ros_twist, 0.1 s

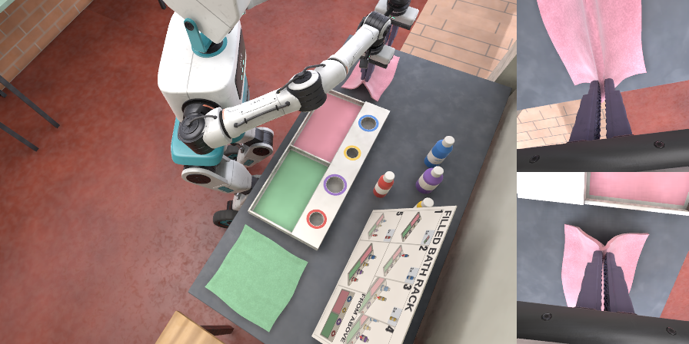R 551 108 85, 7 13 -99, -87 50 0, 4. L 641 268 82, 7 13 -99, -86 50 0, 7. Base. Camera 326 -702 1063, -12 41 -91, 99 6 -11

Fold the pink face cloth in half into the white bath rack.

right_twist: {linear: {x: -0.035, y: -0.070, z: 0.242}, angular: {x: 0.00, y: 0.00, z: 0.00}}
right_gripper: {position: 0.004}
left_twist: {linear: {x: -0.028, y: -0.056, z: 0.235}, angular: {x: -0.01, y: -0.03, z: 0.08}}
left_gripper: {position: 0.006}
cmd_vel: {linear: {x: 0.000, y: 0.000}, angular: {z: 0.00}}
